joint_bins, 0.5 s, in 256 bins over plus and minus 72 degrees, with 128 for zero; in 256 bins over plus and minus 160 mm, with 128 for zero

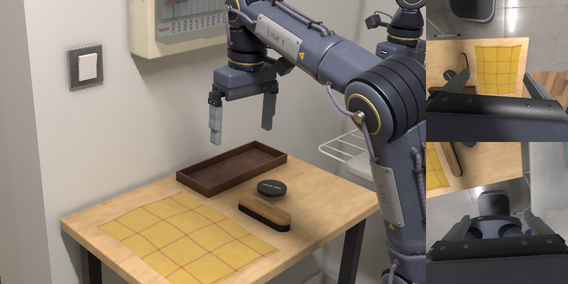R joints -36 14 4 77 -17 101 39, 369 -77 317, 0 0 -100, 0 -100 0, 110. L joints -6 9 0 71 -20 101 3, 421 296 310, 0 0 -100, 0 100 0, 110. Torso joints 455. Base. Camera -300 926 722, 72 -56 -42, -60 -80 4

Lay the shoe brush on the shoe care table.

128 129 128 127 128 128 128 255 128 128 128 127 128 128 127 255 128 137 144 129
